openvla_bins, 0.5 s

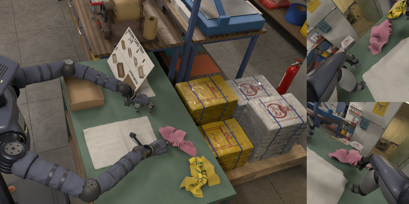R 28 247 1676, 7 36 93, 85 -51 14, 50, tips 15 15 124, 24 79 125, 6 80 125, -10 40 66, -21 39 60. L -54 57 1841, 5 70 71, -99 12 -5, 46, tips 15 -16 125, 23 -77 125, 6 -77 125, -10 -40 66, -22 -39 60. Base. Camera 2270, 11 -69 -72

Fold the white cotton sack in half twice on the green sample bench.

129 131 124 171 127 116 132 128 128 128 128 128 128 128 128 128 128 128 128 128 128 128 100 142 90 101 148 185 121 128 128 128 128 128 128 128 128 128 128 128 128 128 128 128 128 128 128
